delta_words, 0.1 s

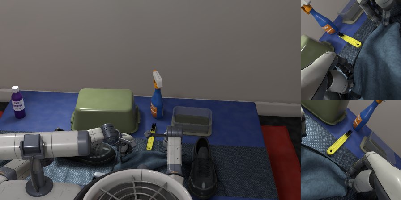R 104 1244 1367, 0 100 0, 3 0 100, 0, tips 15 37 125, 22 53 126, 4 51 126, -13 47 122, -27 49 109. L -75 1261 1365, 0 100 1, -47 1 -88, 12, tips 14 -37 125, 21 -66 126, 4 -62 126, -12 -51 122, -28 -53 110. Camera 1277, 1 58 82, 100 -2 0

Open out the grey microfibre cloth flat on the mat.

R right 0t502519493i498487495m500493496r500501499l500500500 L down 3 near 2 tipaway 0 close 6t501495500i500501500m500501500r500503500l500504500
